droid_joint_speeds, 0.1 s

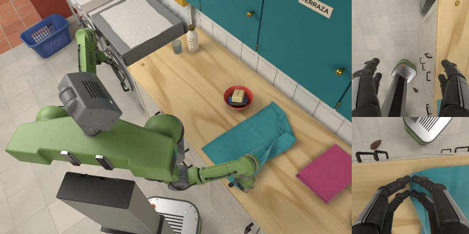R joints 77 -26 39 98 125 142 6, 153 -483 57, 1 1 -100, 74 67 1, 1, tips 19 -6 148, 18 11 148, -18 8 148, -18 -8 148. L joints 13 31 70 15 114 156 -132, 605 315 316, 0 0 -100, 60 -80 0, 126, tips 18 74 147, 18 -74 147, -18 -74 147, -18 74 147. Torso joints 839. Camera -333 -422 1395, 52 21 -83, 18 -97 -14

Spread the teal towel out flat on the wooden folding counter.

[0.11, 0.04, -0.07, -0.04, 0.09, -0.14, -0.09, 1.00, 0.000, 0.000, 0.000, 0.000, 0.000, 0.000, 0.000, 0.000, 0.000, 0.000, 0.000, 0.000, 0.00, 0.00, 0.00, 0.00, 0.00, 0.00, 0.00, 0.00, 0.000, 0.000, 0.000, 0.000, 0.000, 0.000, 0.000, 0.000, 0.000, 0.000, 0.000, 0.000, 0.000]
